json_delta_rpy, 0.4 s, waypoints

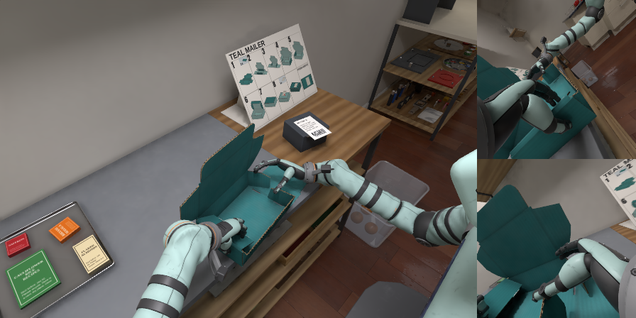R 543 -144 931, 15 97 -17, 97 -12 19, 75, tips 15 -5 105, 17 82 105, 3 83 105. L 472 53 904, 3 -20 -98, -14 97 -20, 39, tips 13 -14 105, 18 -65 105, 3 -66 105. Base. Camera 170 332 1575, 52 -51 -68, -70 -72 0

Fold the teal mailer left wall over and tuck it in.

{"right": {"position": {"x": 2.5, "y": 0.3, "z": -2.7}, "rotation": {"roll": -0.5, "pitch": -2.8, "yaw": -0.1}, "grip": 0.99, "thumb": {"thumb_x": -12.3, "thumb_y": -3.8, "thumb_z": -3.1}, "index": {"index_x": -0.1, "index_y": 0.2, "index_z": 0.0}, "middle": {"middle_x": 0.1, "middle_y": 0.0, "middle_z": 0.0}}, "left": {"position": {"x": 0.0, "y": -0.8, "z": -2.9}, "rotation": {"roll": 0.1, "pitch": 0.1, "yaw": 0.0}, "grip": 0.44, "thumb": {"thumb_x": -1.0, "thumb_y": -3.0, "thumb_z": 0.0}, "index": {"index_x": 0.0, "index_y": 1.3, "index_z": 0.0}, "middle": {"middle_x": 0.2, "middle_y": 0.4, "middle_z": -0.1}}, "base": {"forward": -0.2, "left": 0.0, "turn_left": 0.0}}
